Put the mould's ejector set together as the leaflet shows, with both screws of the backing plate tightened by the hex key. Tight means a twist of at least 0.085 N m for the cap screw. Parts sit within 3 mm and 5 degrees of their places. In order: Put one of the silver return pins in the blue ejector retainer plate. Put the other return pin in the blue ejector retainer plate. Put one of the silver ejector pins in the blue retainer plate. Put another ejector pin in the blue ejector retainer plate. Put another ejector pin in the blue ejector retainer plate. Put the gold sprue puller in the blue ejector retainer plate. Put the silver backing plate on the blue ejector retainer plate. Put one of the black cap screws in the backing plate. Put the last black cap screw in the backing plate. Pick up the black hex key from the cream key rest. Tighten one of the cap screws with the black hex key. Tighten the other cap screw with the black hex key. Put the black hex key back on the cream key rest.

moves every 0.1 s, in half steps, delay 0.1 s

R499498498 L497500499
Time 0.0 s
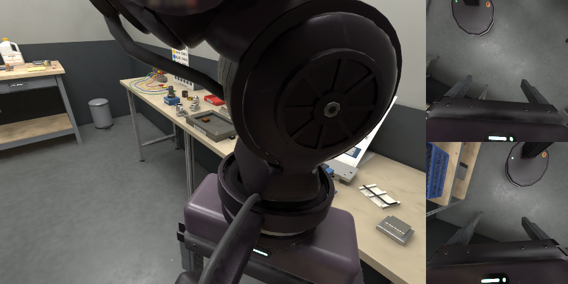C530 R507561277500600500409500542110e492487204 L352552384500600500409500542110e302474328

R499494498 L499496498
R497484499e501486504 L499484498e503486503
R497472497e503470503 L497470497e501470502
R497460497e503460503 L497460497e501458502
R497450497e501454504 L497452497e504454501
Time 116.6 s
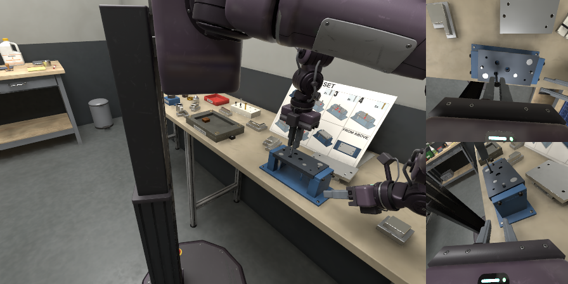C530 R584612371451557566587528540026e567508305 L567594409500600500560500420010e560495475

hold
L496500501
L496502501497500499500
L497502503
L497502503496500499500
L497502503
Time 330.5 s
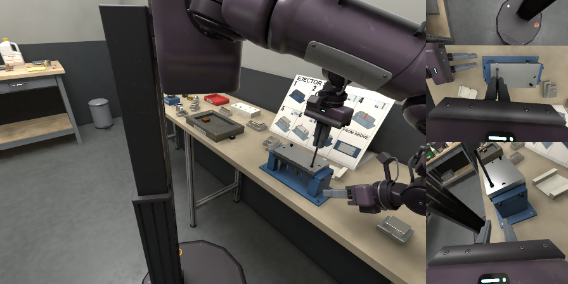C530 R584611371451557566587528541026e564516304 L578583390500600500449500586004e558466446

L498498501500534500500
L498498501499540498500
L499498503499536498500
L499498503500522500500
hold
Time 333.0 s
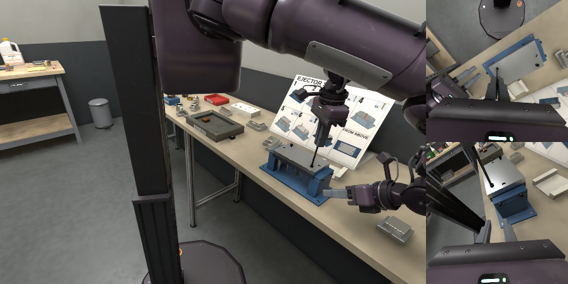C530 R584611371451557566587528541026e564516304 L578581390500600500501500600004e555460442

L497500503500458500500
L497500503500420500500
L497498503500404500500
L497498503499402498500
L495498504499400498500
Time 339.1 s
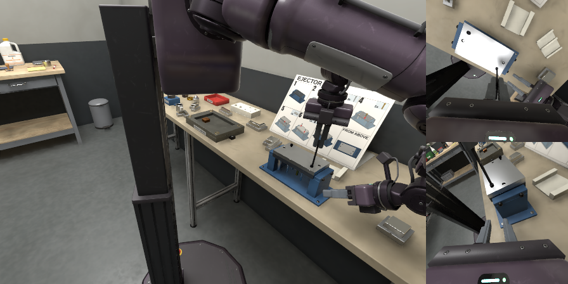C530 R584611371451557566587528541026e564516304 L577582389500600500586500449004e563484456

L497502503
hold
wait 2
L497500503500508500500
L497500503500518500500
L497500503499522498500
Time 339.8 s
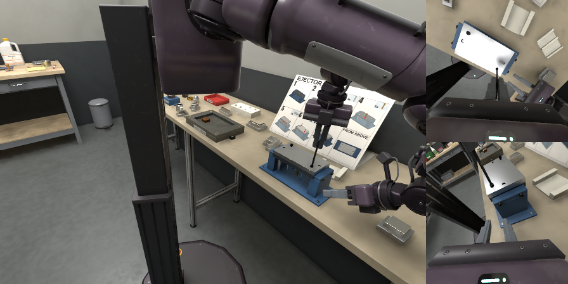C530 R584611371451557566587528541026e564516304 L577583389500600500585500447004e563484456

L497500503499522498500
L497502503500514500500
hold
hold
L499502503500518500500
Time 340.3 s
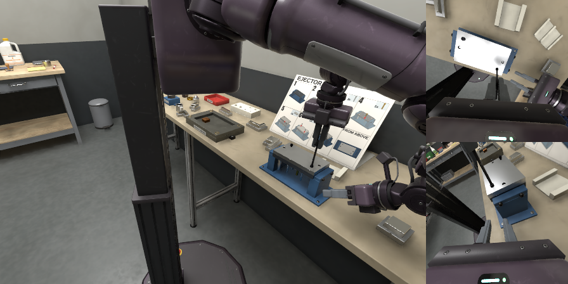C530 R584611371451557566587528541026e564516304 L577583389500600500576500435004e563483456

L497502503500538500500
L497502503499546498500e497484486
L497502503499542498500
L497502503500526500500
hold
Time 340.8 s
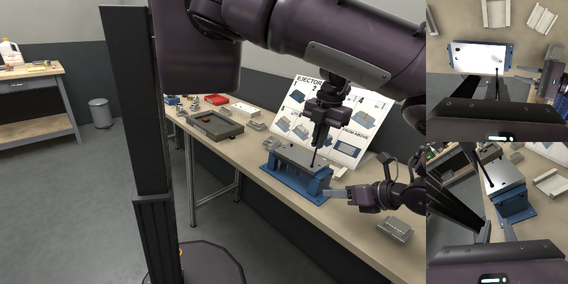C530 R584611371451557566587528541026e564516304 L576583389500600499553500415004e562480455

hold
L499502503499520498500
L499502503499538498500
L497502503501544497500
L497500503500542500500
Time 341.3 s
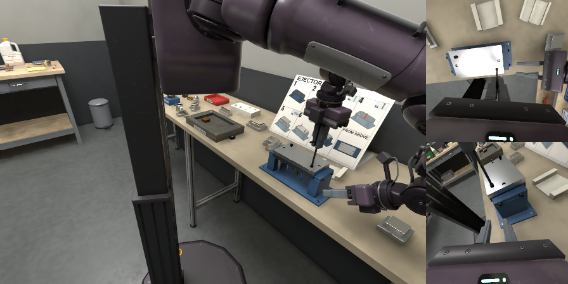C530 R584611371451557566587528541026e564516304 L576583390500600499536499407004e562478454

L499500503500528500500
hold
hold
L499500503499518498500
L499500503499538498500
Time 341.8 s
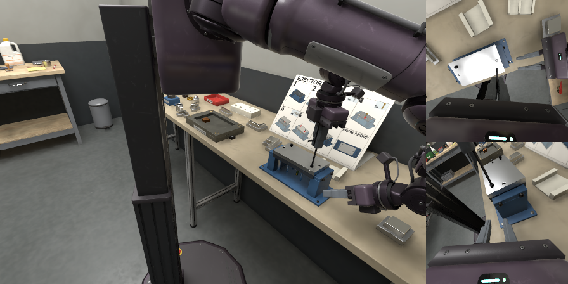C530 R584611371451557566587528541026e564516304 L576583390500600500516500401004e562477453

L499500503500544500500
L496500501500542500500e495484487
L496500501499526498500
hold
hold
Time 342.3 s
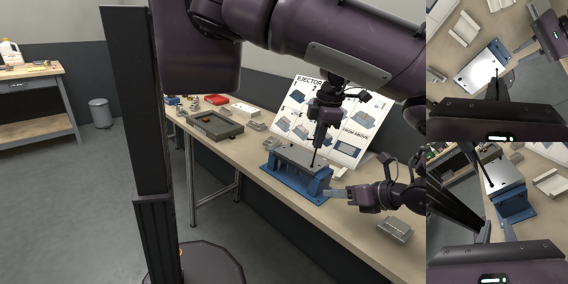C530 R584611371451557566587528541026e564516304 L577583390500600500482500402004e561473451

L499500503500520500500
L499500503500538500500
L499502503500544500500
L498502501500542500500
L498502501500526500500
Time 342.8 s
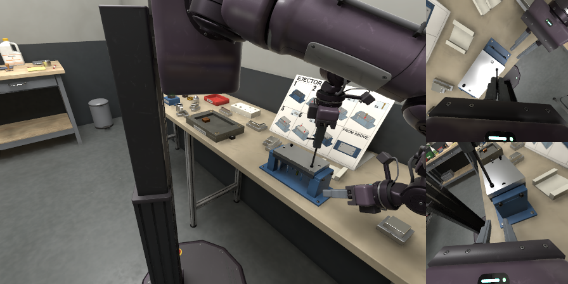C530 R584611371451557566587528541026e564516304 L577583390500600500460500408004e560471450

hold
L497502503497502499500
hold
hold
L498502501500518500500
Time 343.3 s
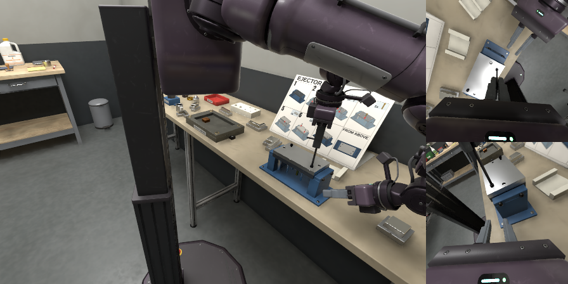C530 R584611371451557566587528541026e564516304 L577583390500600500449500414004e560470450

L498502501500538500500
L498502501500544500500
L497502503500540500500
L497502503499526498500
hold
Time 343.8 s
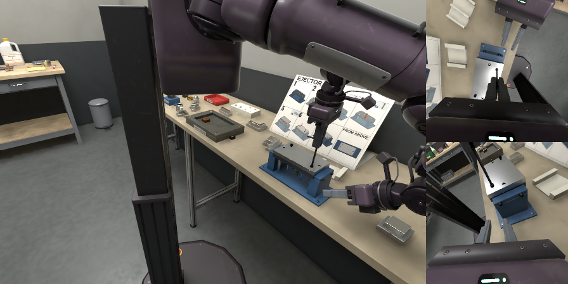C530 R584611371451557566587528541026e564516304 L577583390500600500426500433004e559467448

hold
L499502503500518500500e504510499
L499502503500538500500
L499502503500544500500
L497502503500542500500e502504499
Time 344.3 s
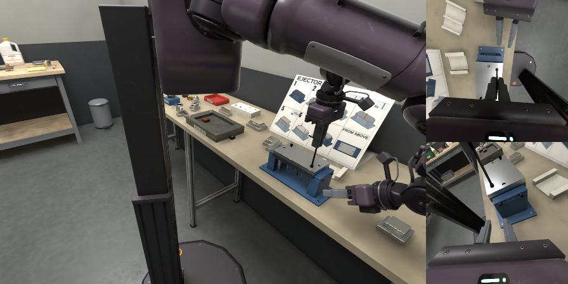C530 R584611371451557566587528541026e564516304 L577583390500600500414500448004e559467448

L497502503500526500500
hold
hold
L497502503500518500500
L497502503500536500500e502506499
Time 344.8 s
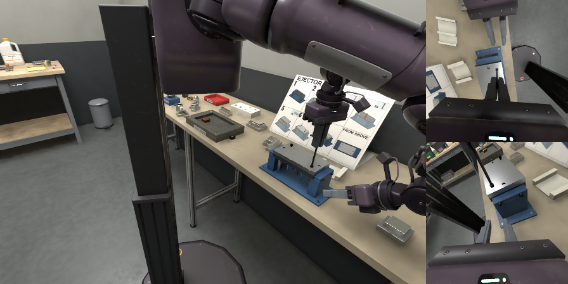C530 R584611371451557566587528541026e564516304 L577583390500600500406500467004e559467448

L497502503500542500500e503510503
L497502503500540500500
L497500503500526500500
L496500501
hold
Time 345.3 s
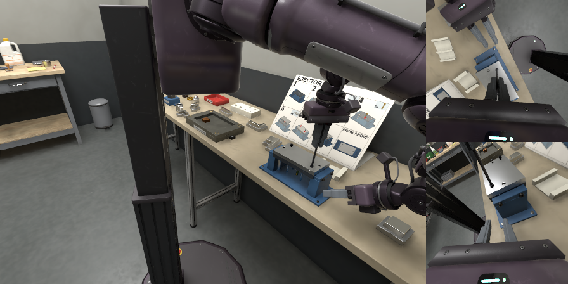C530 R584611371451557566587528541026e564516304 L577583390500600500400500499004e558466448

hold
L496500501500518500500e503506501
L496502501500536500500e506514506
L499500503500542500500
L499498503498540501500
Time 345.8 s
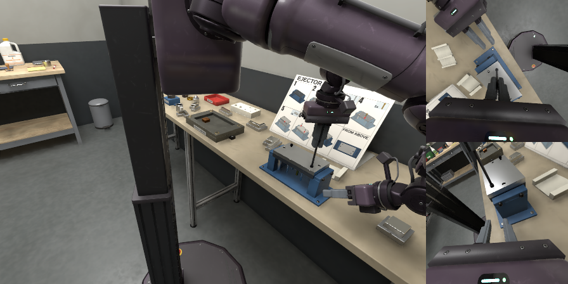C530 R584611371451557566587528541026e564516304 L577583390500600500401500513004e559467448

L496498501500524500500
L496498501500508500500
hold
hold
L498498501500518500500e506516504
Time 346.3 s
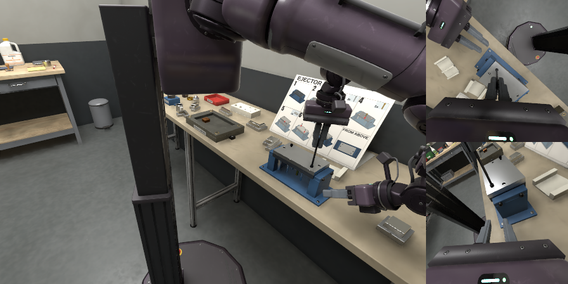C530 R584611371451557566587528541026e564516304 L577583390500600500405500532004e558466447

L498498501500536500500
L499498503500542500500
L499498503500540500500
L497498503500526500500
hold
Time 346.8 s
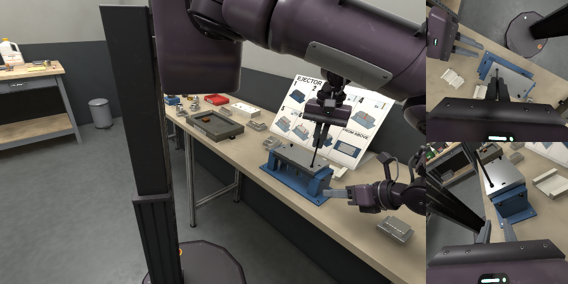C530 R584611371451557566587528541026e564516304 L577583390500600500418500557005e558466447

hold
L497498503500506500500e503508503
L497498503500512500500e505514502
L497498503500514500500
L497498503500514500500e504512501
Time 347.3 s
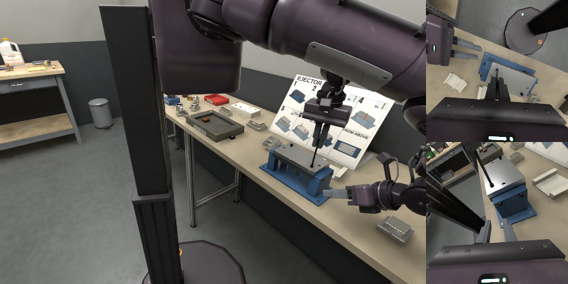C530 R584611371451557566587528541026e564516304 L577583390500600500423500564005e558467448

L497498503500510500500
L497498503501504502504
hold
L496498501
hold
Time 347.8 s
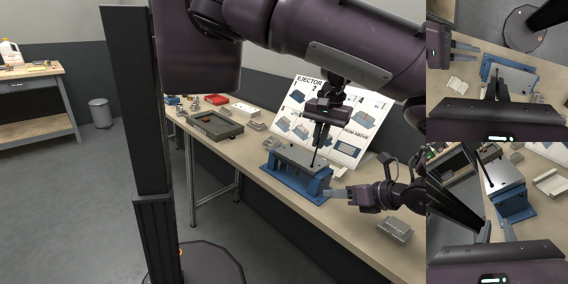C530 R584611371451557566587528541026e564516304 L578583390500600499427500568005e559468449

hold
hold
hold
L497498503500494500500
L495498504500486500500
L495498504500484500500
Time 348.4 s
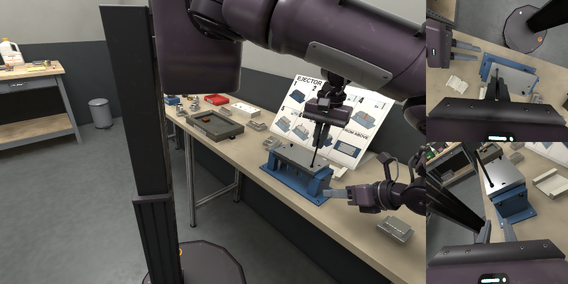C530 R584611371451557566587528541026e564516304 L578583390500600500424500566005e559468449

L497498503500486500500
L497496503500492500500
L497492503
L498488501
L498482501
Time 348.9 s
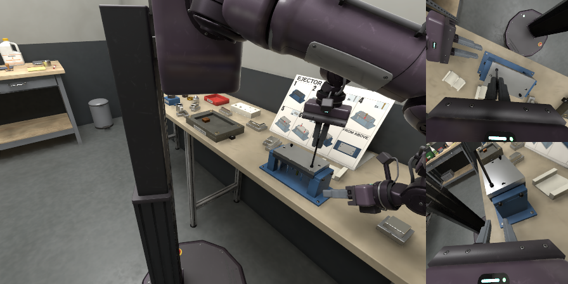C530 R584611371451557566587528541026e564516304 L577583390500600499419500559004e559469450

L498478501
L495484504500500500504
hold
L498498501
hold
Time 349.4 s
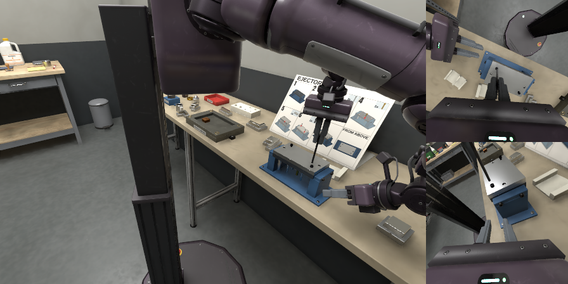C530 R584611371451557566587528541026e564516304 L577580390500600500419500559004e559467450

hold
hold
hold
L497498503
hold
hold
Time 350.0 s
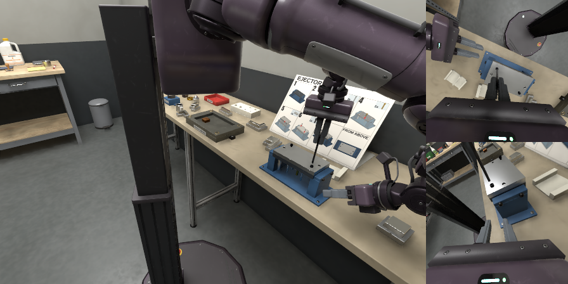C530 R584611371451557566587528541026e564516304 L577580390500600500419500559004e559467450

hold
L496498508500484500500
L494496513500466500500
L492494520500462500500
L493494528500462500500
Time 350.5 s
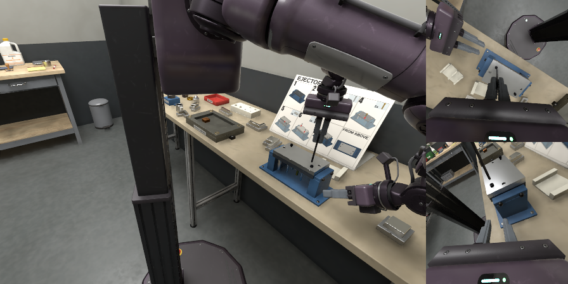C530 R584611371451557566587528541026e564516304 L577579392500600500411500545004e559468452

L491496535500462500500
L490498538500462500500
L491498539500462500500
L490500544500462500500
L489500546500462500500
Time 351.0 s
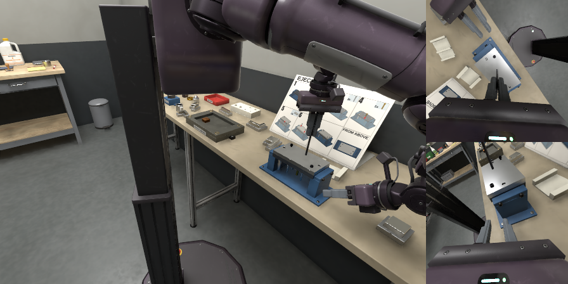C530 R584611371451557566587528541026e564516304 L575579401500600500400500510004e559469462

L487500547500460500500
L486500545500462500500
L488498545500462500500
L489498542500462500500
L490498538500462500500
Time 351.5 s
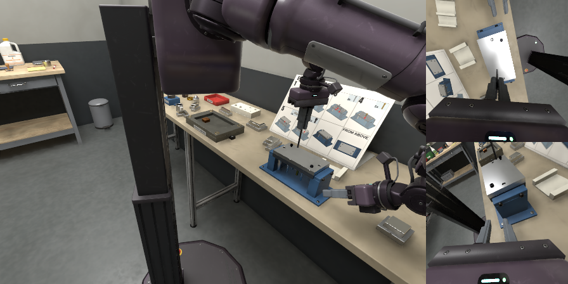C530 R584611371451557566587528541026e564516304 L573579414500600499404500473004e557471475

L491500533500462500500
L492500526500462500500
L495500521500462500500e495504515
L495500515502462499500
L495500510500462500500
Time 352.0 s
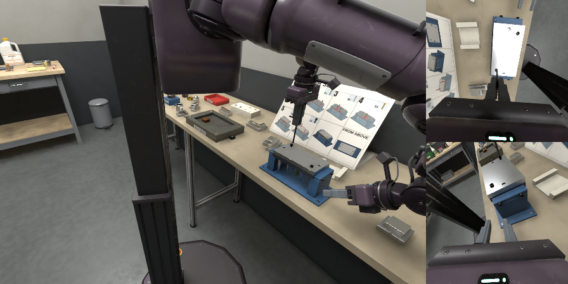C530 R584611371451557566587528541026e564516304 L571579421500600499420500440004e555473483

L496502506500458500500
L497500503500436500500
L496498501500412500500
L497498499500400500500
L497500499500400500500e503520503
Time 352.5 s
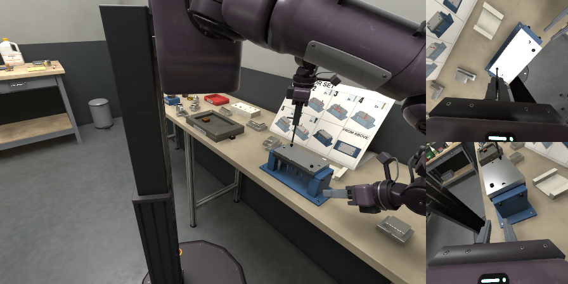C530 R584611371451557566587528541026e564516304 L571579422500600500471500404004e554477486

L498500501500398500500
L498498501500398500500
L498498501500398500500e501506502
L498500501500400500500e502494493
L497498499500400500500
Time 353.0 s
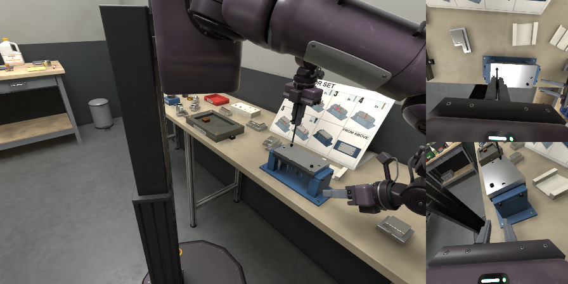C530 R584611371451557566587528541026e564516304 L571580421500600500563500422004e555482487

L497498499500398500500e502502495
L499500503500398500500e501494497
L501498502500400500500
L499498503498400501500e499498498
L499500503498398501500e499494498
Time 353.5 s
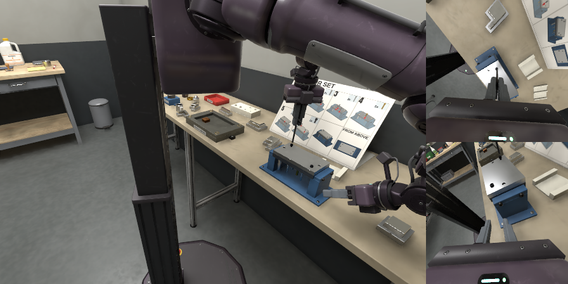C530 R584611371451557566587528541026e564516304 L571579421500600500600500507004e555482487

L499498503500398500500
L498498505500400500500e500502500
L499498503500400500500e500496500
L499498503500398500500
L497500503500398500500e500520506
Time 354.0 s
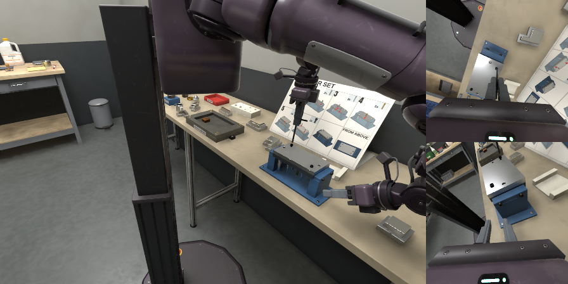C530 R584611371451557566587528541026e564516304 L572579421500600500550500586004e555481487

L497500503500406500500
L497498503500442500500
L497498503
hold
hold
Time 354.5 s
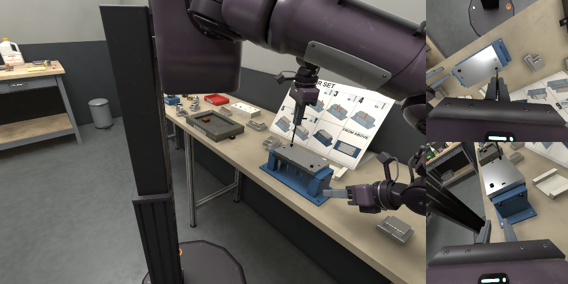C530 R584611371451557566587528541026e564516304 L572579422500600500498500600004e555485488

hold
L498500501
L498502501
L496502499
L496502499
L496502501
L499502503
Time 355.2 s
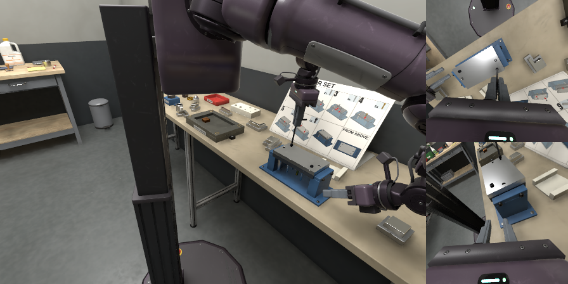C530 R584611371451557566587528541026e564516304 L572580421500600500498500600004e555486488

L499502503
hold
L496500501
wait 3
L497500503500502500500
L497500503500508500500
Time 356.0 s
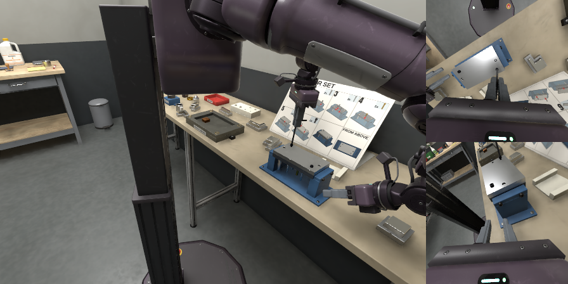C530 R584611371451557566587528541026e564516304 L572581421500600500498500600004e555486488

L497500503500514500500
L498500501499520498500
L498500501499522498500
L496500501500522500500e501492497
L496500501500522500500
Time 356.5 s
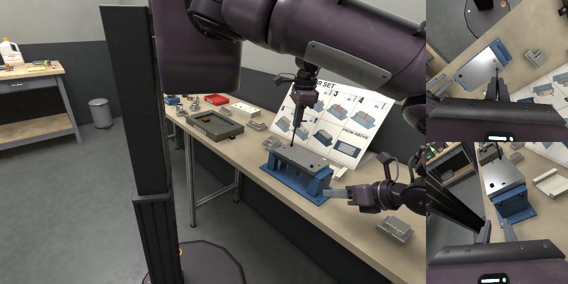C530 R584611371451557566587528541026e564516304 L572581421500600500512500599004e555486488

L496502501500522500500
L496502501500514500500
hold
hold
L497502503500514500500
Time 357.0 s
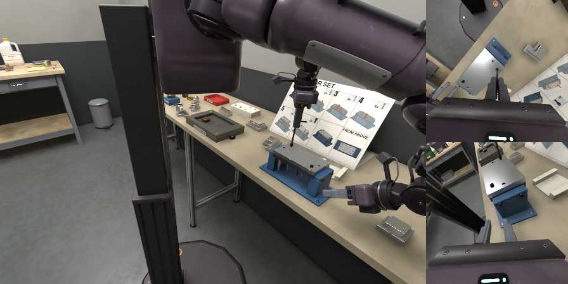C530 R584611371451557566587528541026e564516304 L572581421500600500527500596004e555484487

L497502503500530500500
L498500501500536500500
L498498501500536500500e502488493
L498498501500536500500
L498498501500536500500
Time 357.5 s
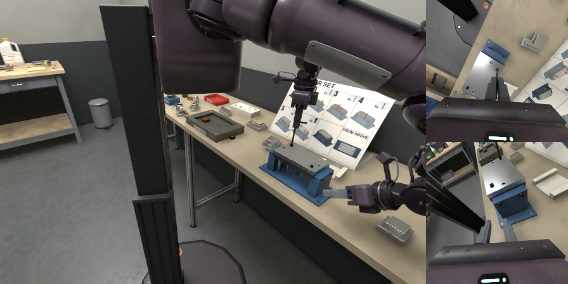C530 R584611371451557566587528541026e564516304 L572582421500600500550500586004e555483487

L498500501500536500500
L498500501499536498500
L498500501499536498500
L498500501500536500500
L498500501500536500500e501488496
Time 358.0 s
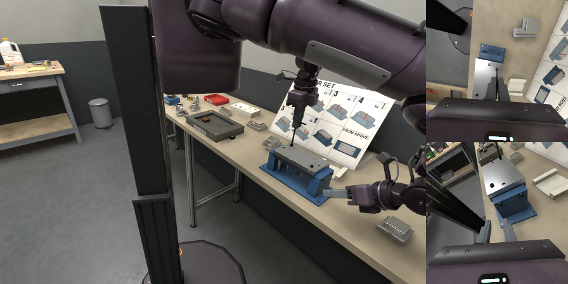C530 R584611371451557566587528541026e564516304 L572582421500600500577500564004e555481486

L496500501499532498500
L496500501499520498500
hold
hold
hold
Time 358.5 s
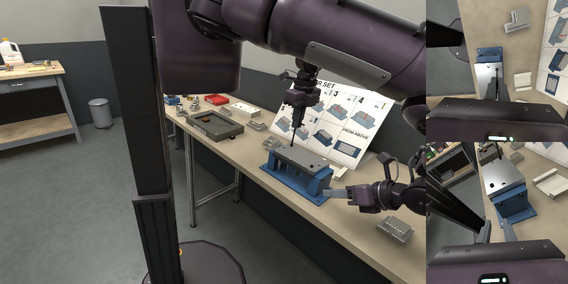C530 R584611371451557566587528541026e564516304 L572582421500600500590500544004e555479485

hold
L496500501500542500500
L496500499500586500500e502480487
L496500501500600500500
L494500502499600498500
L494500502499602498500e499474485
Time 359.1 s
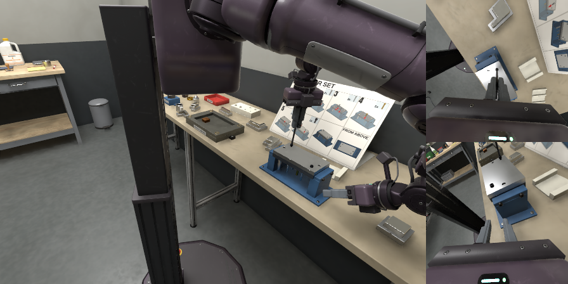C530 R584611371451557566587528541026e564516304 L571582421500600500600500495004e555476483

L494500502500602500500
L497500503500600500500
L497500503500600500500e498474482
L497500503499602498500
L497500503499602498500
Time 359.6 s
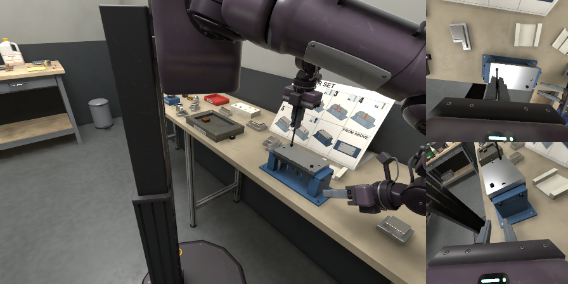C530 R584611371451557566587528541026e564516304 L571582421499600500552500415004e555469479

L497500503499602498500
L499500504499596498500e496474478
L499500504499574498500
L499500503500554500500
L499500503500566500500e502504499
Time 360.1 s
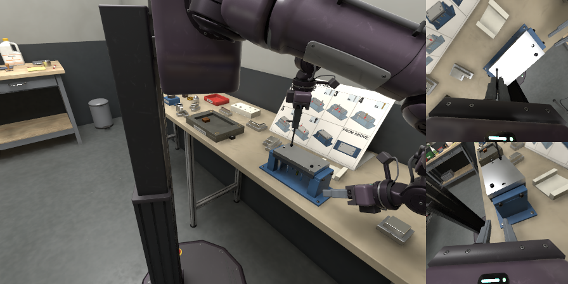C530 R584611371451557566587528541026e564516304 L571582422500600499467499406004e554462475

L497500503499588498500
L497500503499598498500e501504502
L499500503500600500500
L499500503500600500500e503506501
L499500503500602500500
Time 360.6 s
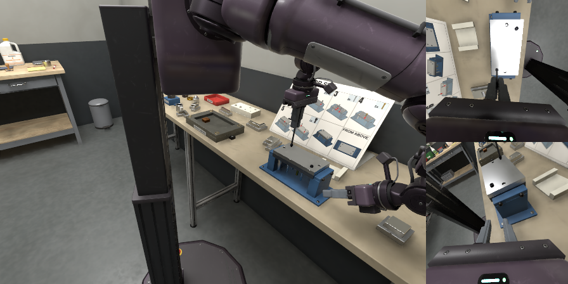C530 R584611371451557566587528541026e564516304 L571582422500600500409500458004e553461474

L499500503500602500500e503506503
L499500503500600500500
L499500503500600500500e503506501
L499500503500602500500
L498500501500602500500
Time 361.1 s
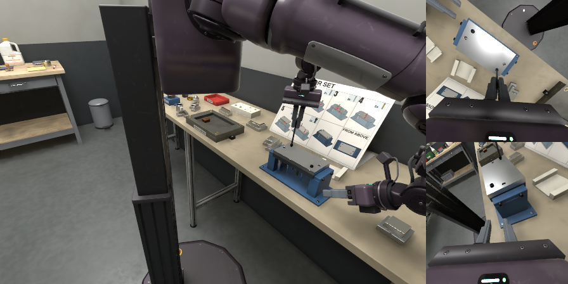C530 R584611371451557566587528541026e564516304 L572582422500600500414500551004e553461474

L498500501500598500500
L498500501500580500500
L498498501500562500500
L498500501500554500500e494480472
L498500501499546498500e483452429
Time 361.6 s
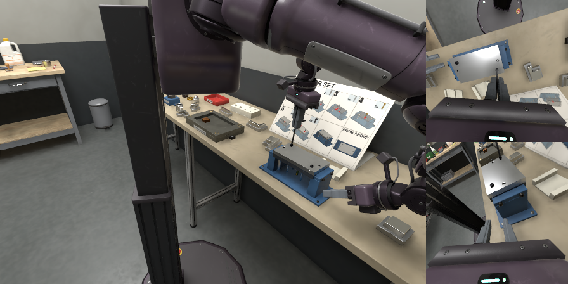C530 R584611371451557566587528541026e564516304 L572582421500600500479500598004e552457469

L497498503499526498500e484458436
hold
hold
hold
L499498503500500500500
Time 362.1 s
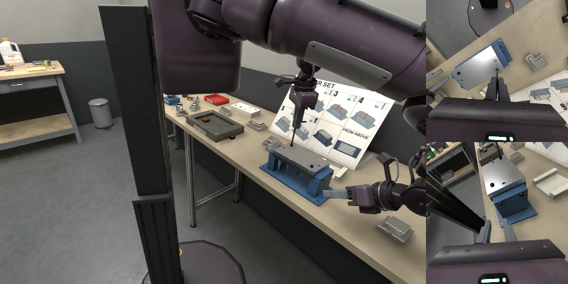C530 R584611371451557566587528541026e564516304 L572582421500600500501500600004e550449459

hold
hold
L498494501500496500500
L497492503500494500500
L497492503
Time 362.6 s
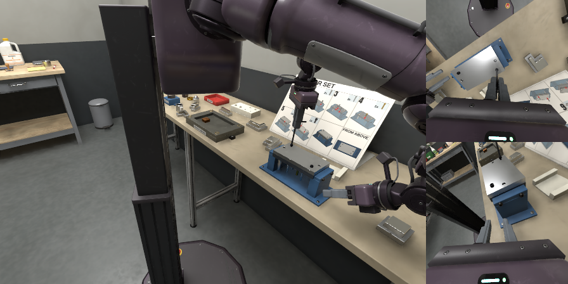C530 R584611371451557566587528541026e564516304 L572582421500600500500500600004e550449460

L496494501499498498500
L496496501500498500500
L496498501500472500500
L496500501500430500500
L495500504500406500500e518540551
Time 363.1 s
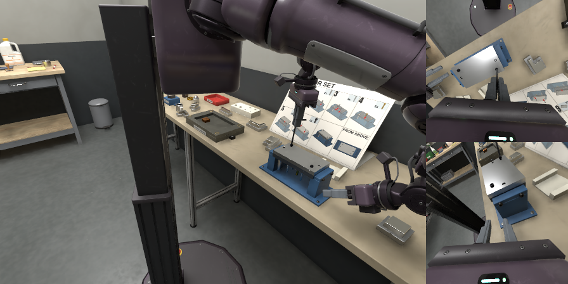C530 R584611371451557566587528541026e564516304 L572581421500600500489500599004e549449461

L497500503500398500500e524570580
L498500505500398500500e520574574
L496500506500398500500
L494498500500398500500
L495498498500398500500
